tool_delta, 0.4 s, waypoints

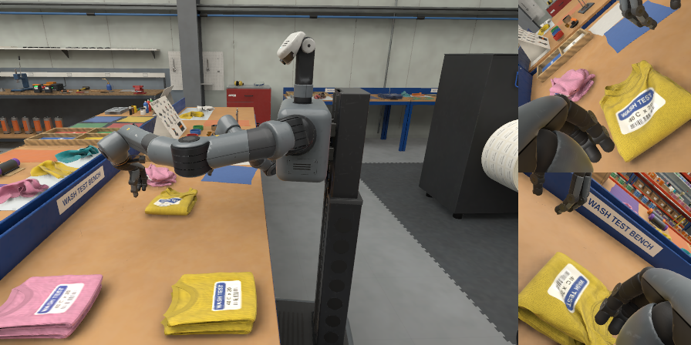R -227 455 1233, -2 100 1, -99 -2 13, 36, tips 17 21 124, 26 73 125, 6 73 124, -15 73 121. L -436 466 1065, 0 100 1, -3 1 -100, 36, tips 17 -21 124, 26 -73 125, 6 -73 125, -15 -73 121. Base. Camera 606, 0 35 94, 100 -1 0

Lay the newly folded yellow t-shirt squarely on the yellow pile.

R556528520488495544498t500500500i500499500m500499500r500498500 L506456519506500503498t500499500i500501500m500501500r500502500
